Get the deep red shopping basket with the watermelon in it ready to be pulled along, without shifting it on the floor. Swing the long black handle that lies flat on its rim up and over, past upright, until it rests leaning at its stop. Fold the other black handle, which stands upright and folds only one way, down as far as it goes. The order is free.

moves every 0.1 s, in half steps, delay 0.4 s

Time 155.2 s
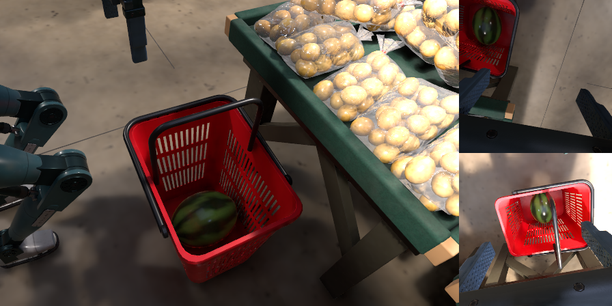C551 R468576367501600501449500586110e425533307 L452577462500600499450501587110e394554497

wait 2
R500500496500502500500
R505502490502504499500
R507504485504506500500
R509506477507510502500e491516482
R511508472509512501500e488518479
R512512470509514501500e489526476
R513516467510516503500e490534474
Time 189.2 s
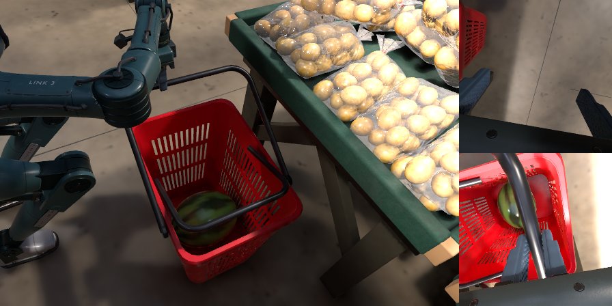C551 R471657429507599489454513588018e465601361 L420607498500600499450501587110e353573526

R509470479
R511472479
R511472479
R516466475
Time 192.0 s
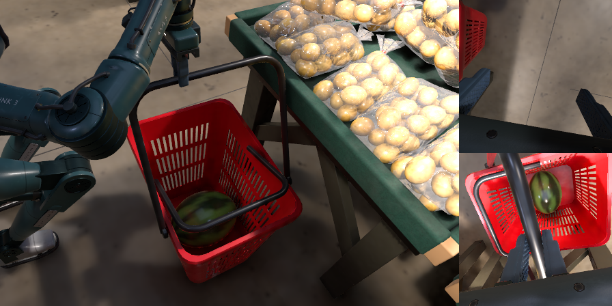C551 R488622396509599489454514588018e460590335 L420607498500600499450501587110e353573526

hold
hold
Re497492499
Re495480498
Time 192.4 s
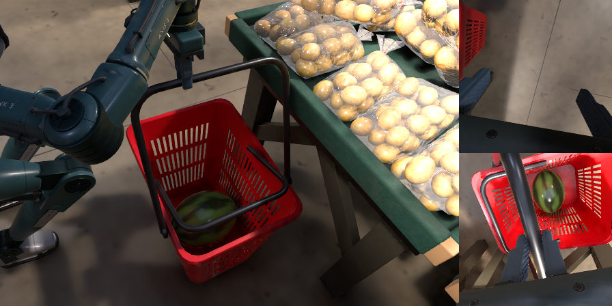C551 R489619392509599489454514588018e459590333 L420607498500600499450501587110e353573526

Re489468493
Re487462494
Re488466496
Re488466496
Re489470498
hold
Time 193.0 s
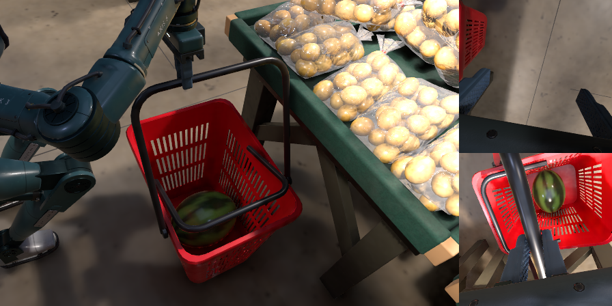C551 R489619392509599489454514588018e457586332 L420607498500600499450501587110e353573526

hold
hold
R504496488
R510490477
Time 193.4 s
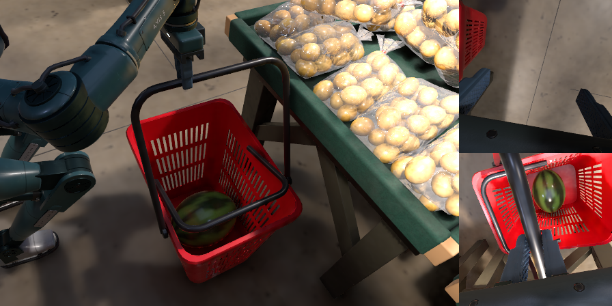C551 R490619392509599489454514588018e455580331 L420607498500600499450501587110e353573526

R515488471
R515488473
R516488470
R516490470e491494486
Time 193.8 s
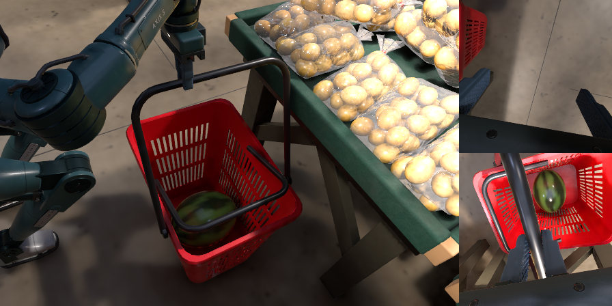C551 R490619390509599489454514587018e455579331 L420607498500600499450501587110e353573526

R516490470e491494488
R515490471
R516490470
R516492470
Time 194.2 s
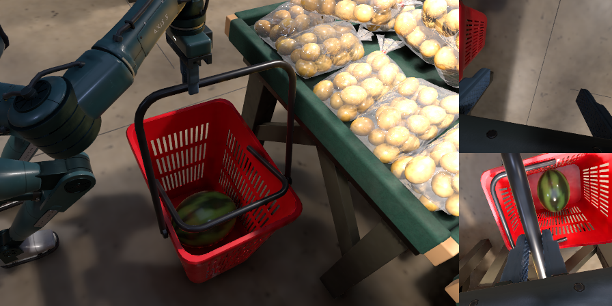C551 R493616384508599489453514587018e453580328 L420607498500600499450501587110e353573526

R515492471
R516494470
R516494468
R516494468
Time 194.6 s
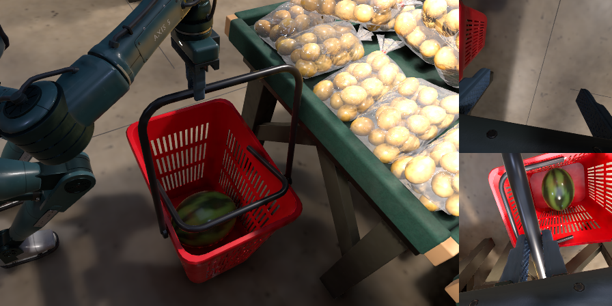C551 R497614378509599489453514587018e452580325 L420607498500600499450501587110e353573526

R514494469
R514494469
R516496468
R514496469
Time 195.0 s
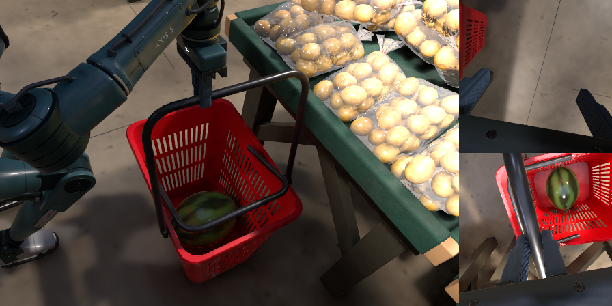C551 R500613372509599489453514587018e451581323 L420607498500600499450501587110e353573526

R514498469
R516498468
R516498468
R514500469
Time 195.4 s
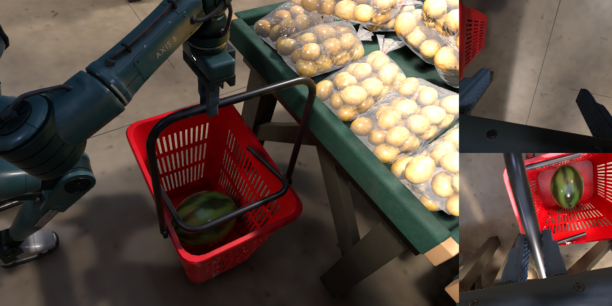C551 R503611366509599489453514587018e450582321 L420607498500600499450501587110e353573526

R514500469e495498493
R516500468e496496495
R516502468
R515502471
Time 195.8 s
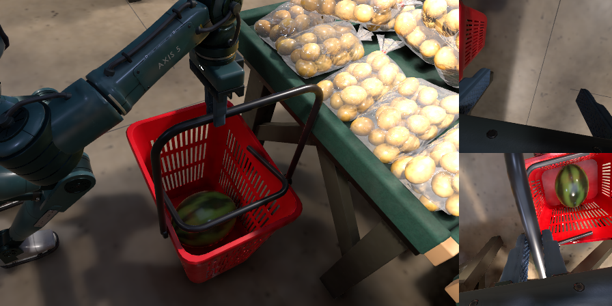C551 R507611359509599489453514587018e449583319 L420607498500600499450501587110e353573526

R508502482
hold
R499500498
hold
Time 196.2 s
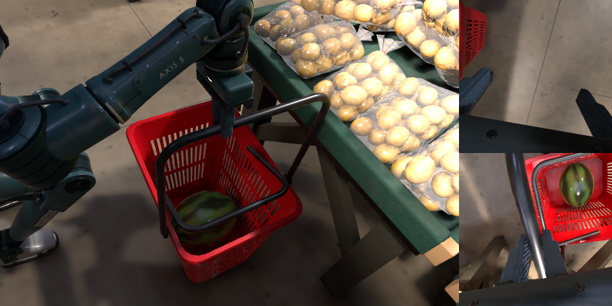C551 R510611353509599489453514587018e449583318 L420607498500600499450501587110e353573526

hold
R500500496
R503500492497500499500
R505500490
R505502490
R506502487
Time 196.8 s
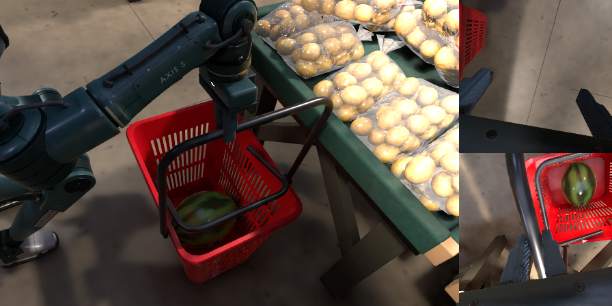C551 R511611351509599489454514587018e448583318 L420607498500600499450501587110e353573526

R506502487
R507502489
R505502490
R505502490497500499500
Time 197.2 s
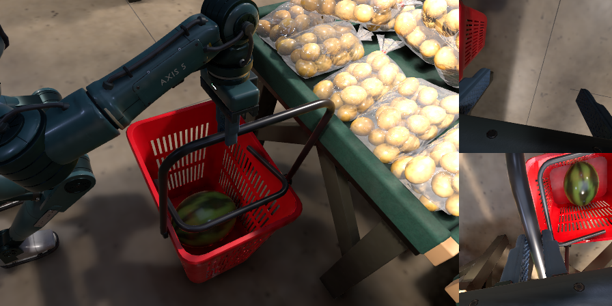C551 R512611349509599488454515587018e448583317 L420607498500600499450501587110e353573526

R507502489
R507502489
R507502489
R505502490
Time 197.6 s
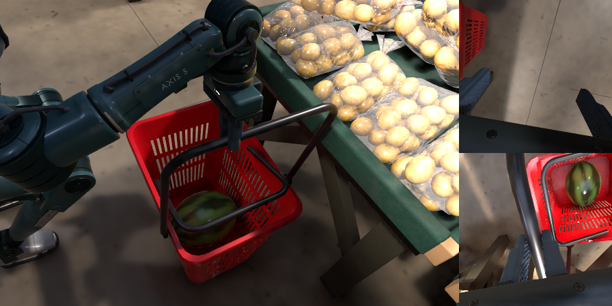C551 R513612347509599488453515587018e448583317 L420607498500600499450501587110e353573526

R505502490
R505502490497500499500
R507502489
R507502489
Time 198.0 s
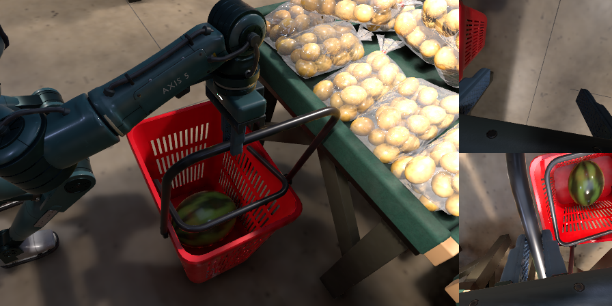C551 R514612345510599487453516587018e448584317 L420607498500600499450501587110e353573526

R507502489
R505502490
R505502490
R505502490497500499500
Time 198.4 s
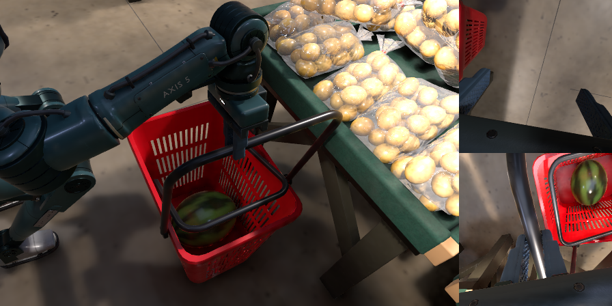C551 R515613343510599487453517587018e448584317 L420607498500600499450501587110e353573526

R507502489
R505502490
R505502490
R505502490
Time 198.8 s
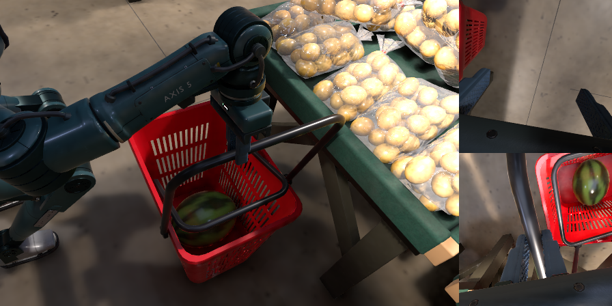C551 R516613341510599487453517587018e448584317 L420607498500600499450501587110e353573526

R507502489497500499500
R505502490
R505502490
R507504489
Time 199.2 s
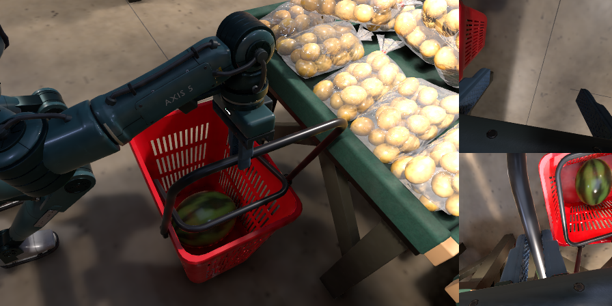C551 R517613338510598486454517587018e448585316 L420607498500600499450501587110e353573526

R506504487
R505504490
R505504490
R505504490497500499500
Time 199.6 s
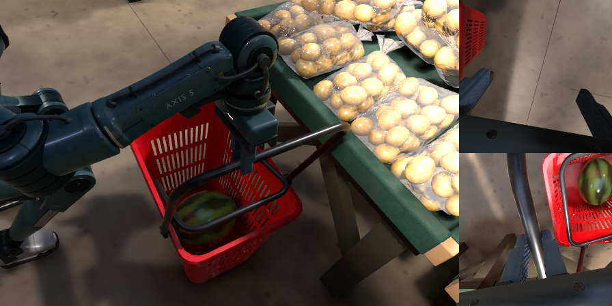C551 R519614336511598485454518587018e448585316 L420607498500600499450501587110e353573526

R504504488
R505504490
R505504490
R505504490
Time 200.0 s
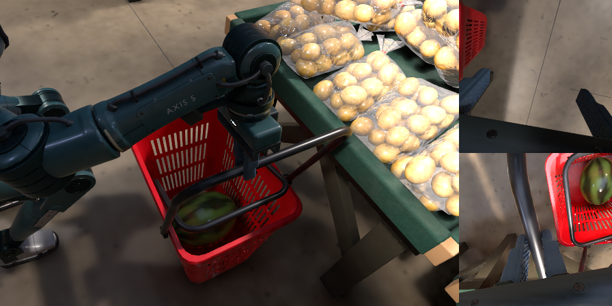C551 R520615334511598485454518587018e448585316 L420607498500600499450501587110e353573526

R504504488
R504504488497500499500
R504504488e497494499
R504504488
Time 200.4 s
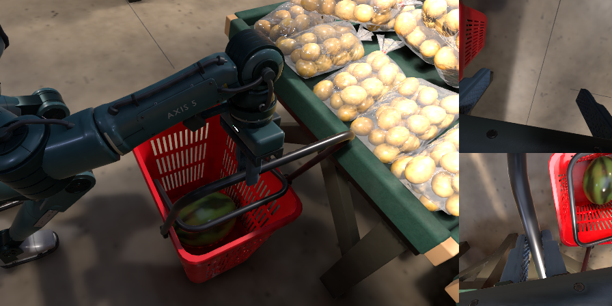C551 R521615332511598484454519587018e448586316 L420607498500600499450501587110e353573526

R499498503
hold
hold
hold
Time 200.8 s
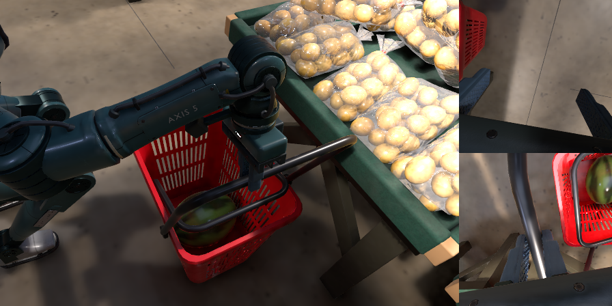C551 R522616330512598484454520586018e448586316 L420607498500600499450501587110e353573526

hold
hold
R499500498
R500500496
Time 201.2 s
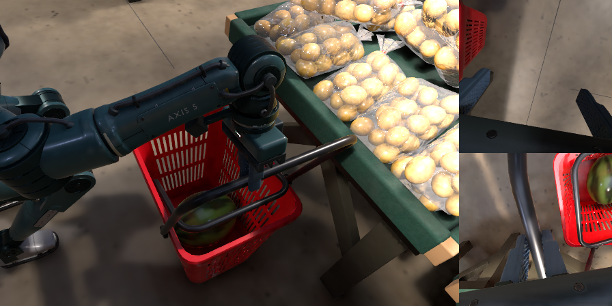C551 R522616330512598483454521586018e448585316 L420607498500600499450501587110e353573526

R503502492500500500500
R503502490
R503502490
R503502490497500499500
R503504490
R503504490
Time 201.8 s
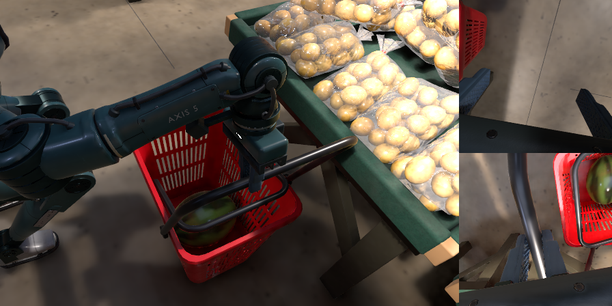C551 R522617329512598483454520586018e448585316 L420607498500600499450501587110e353573526

R503504490
R503504490
R505504490
R505504490
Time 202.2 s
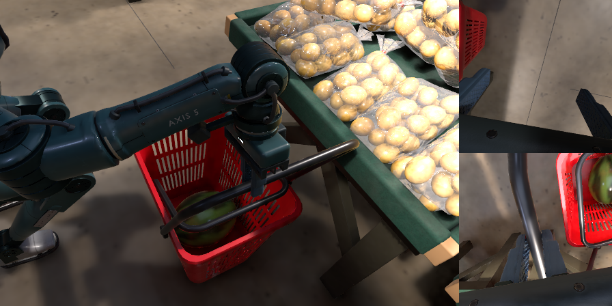C551 R523617328512598483454521586018e448585316 L420607498500600499450501587110e353573526

R503504490497500499500
R503504490
R503504490
R503504490
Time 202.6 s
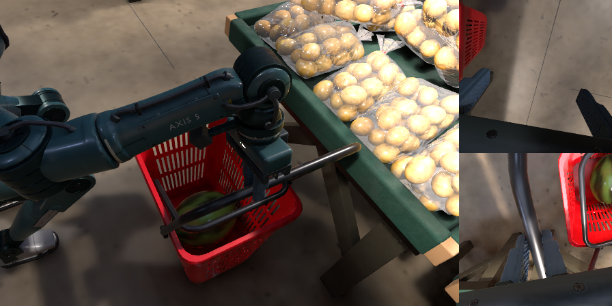C551 R524618326512598483454521586018e448586316 L420607498500600499450501587110e353573526

R503504490
R503504490
R503504490
R503504490497500499500
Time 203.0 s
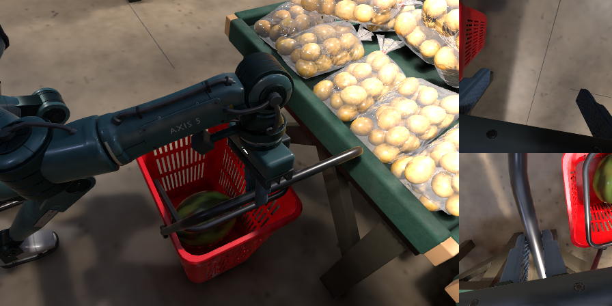C551 R525619324513598482454522586018e448586316 L420607498500600499450501587110e353573526

R503506490
R503506490
R503506490
R503506490498502501500
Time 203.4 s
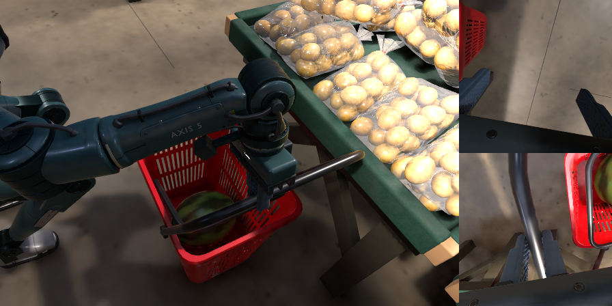C551 R526620322513598482454522586018e449586316 L420607498500600499450501587110e353573526

R503506490
R503506490
R503506490498500501500
R503506492
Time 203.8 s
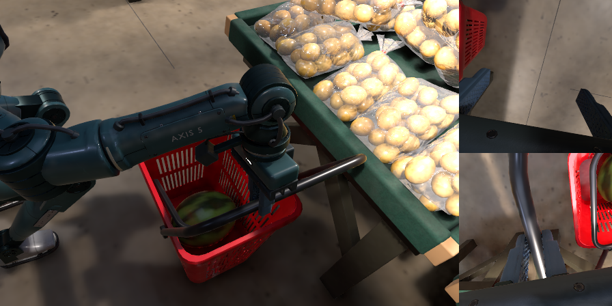C551 R527620321513597482454523586018e449587316 L420607498500600499450501587110e353573526

R503506492
R503506490
R503506490
R503506490497500499500
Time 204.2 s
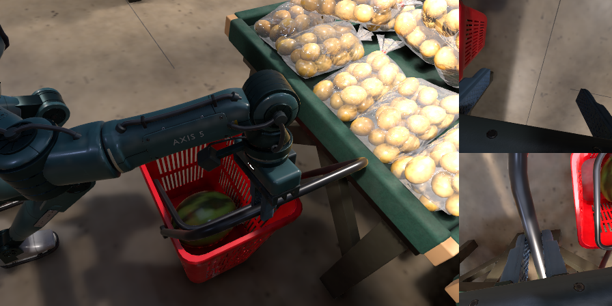C551 R528621319513597481454523586018e449587317 L420607498500600499450501587110e353573526

R503504492
R503506490
R503506490
R503506490
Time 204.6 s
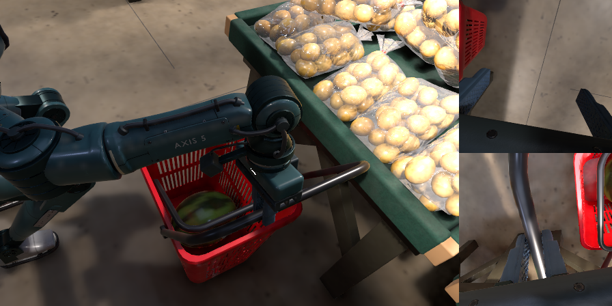C551 R528622317513597481454523586018e449587317 L420607498500600499450501587110e353573526

R503506490
R503506492
R503506492
R503506492
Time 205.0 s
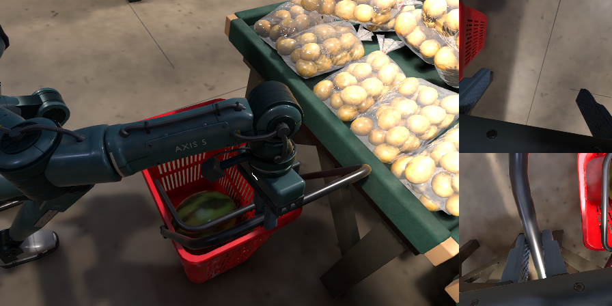C551 R529623316514597480454524585018e450588317 L420607498500600499450501587110e353573526

R503506492497500499500
R503506492
R503506492
R502506493
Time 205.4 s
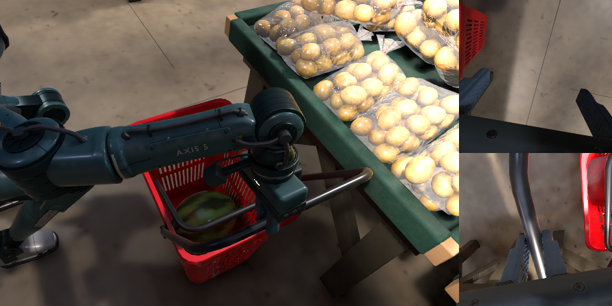C551 R530625314514597480454524585018e450588318 L420607498500600499450501587110e353573526

R502504493
R503506490
R503506490
R503506490
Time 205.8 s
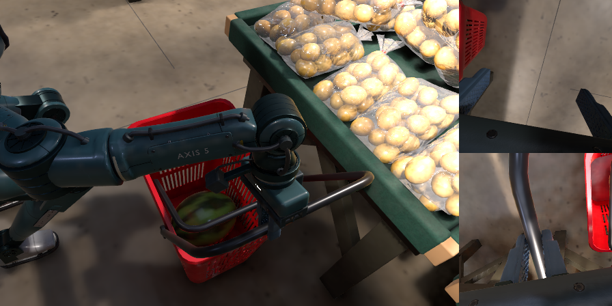C551 R531626312514597479454525585018e450589318 L420607498500600499450501587110e353573526

R503506490497502499500
R500500500500500500500
hold
R499500498500500500500
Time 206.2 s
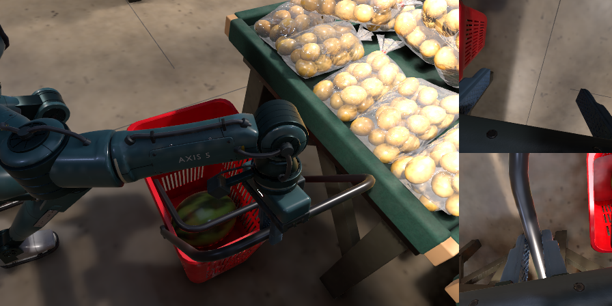C551 R532627311514597479454525585018e451589318 L420607498500600499450501587110e353573526

hold
hold
hold
hold
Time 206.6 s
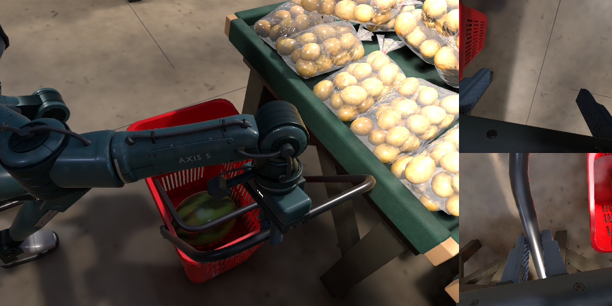C551 R532627311514597479454525585018e451589318 L420607498500600499450501587110e353573526

R499502498497500499500
R500502496
R502504493
R503506490
R500500500
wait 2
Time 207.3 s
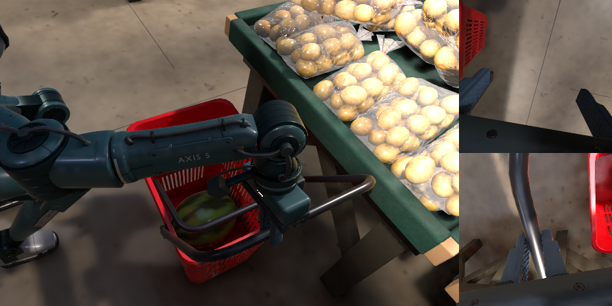C551 R532627311515597478454526585018e451589318 L420607498500600499450501587110e353573526

hold
hold
hold
R499500498500500500532
hold
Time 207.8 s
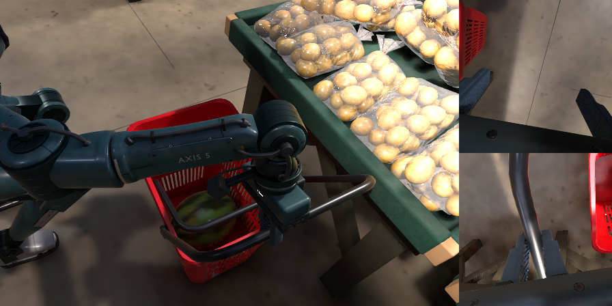C551 R532627311515597478454526585018e451589318 L420607498500600499450501587110e353573526

hold
hold
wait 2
R501496502500500500511
R499484503
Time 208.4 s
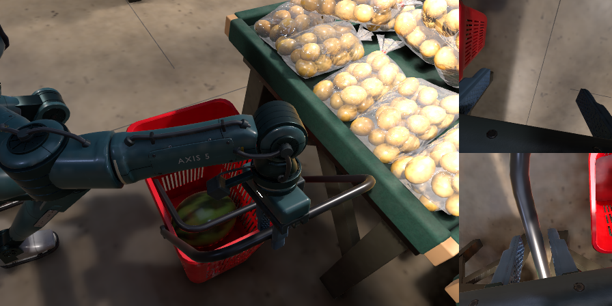C551 R532627311515597478454526585036e450589318 L420607498500600499450501587110e353573526

R496472506500500500520
R493458509
R490450512500500500517
R484442515
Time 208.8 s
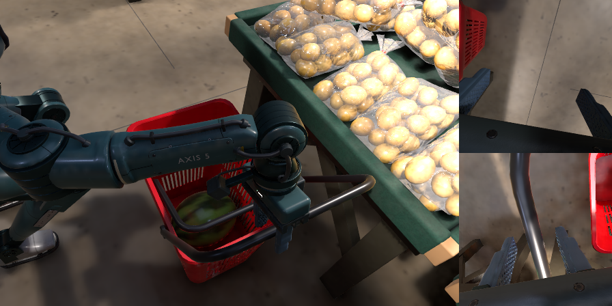C551 R532627311515597478454526585054e451589318 L420607498500600499450501587110e353573526

R476440516498500501516
R466438517
R460440518500502500515
R456444514
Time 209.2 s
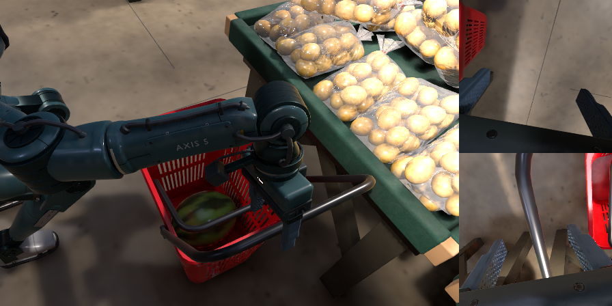C551 R530619313515597478454526585083e450586319 L420607498500600499450501587110e353573526

R462458512
R479478508
hold
hold
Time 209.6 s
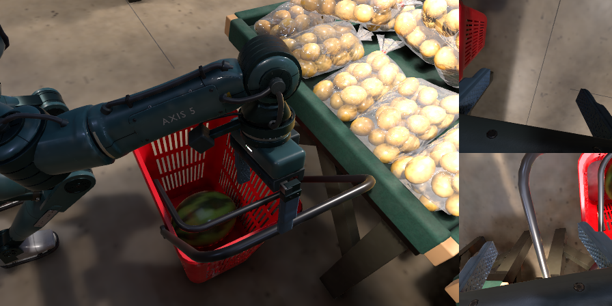C551 R524606316515596478455527585107e448583317 L420607498500600499450501587110e353573526

hold
hold
hold
hold
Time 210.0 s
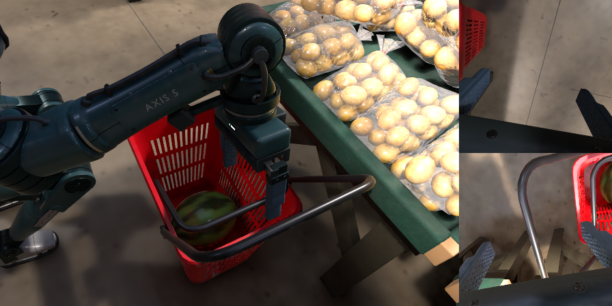C551 R519600318515596478455527585110e446582315 L420607498500600499450501587110e353573526

hold
hold
hold
hold
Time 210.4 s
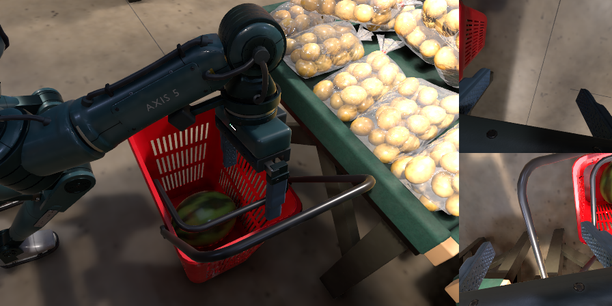C551 R519600318514596478455526585110e446582315 L420607498500600499450501587110e353573526

hold
hold
hold
hold
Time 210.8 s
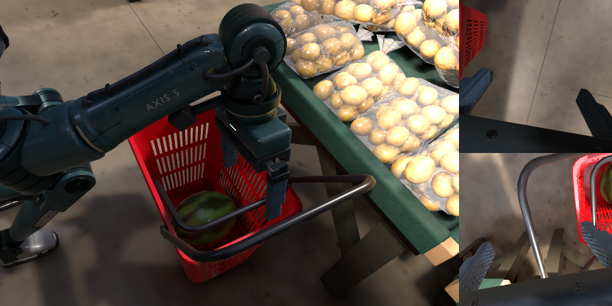C551 R519600318514596478455526585110e446582315 L420607498500600499450501587110e353573526

done
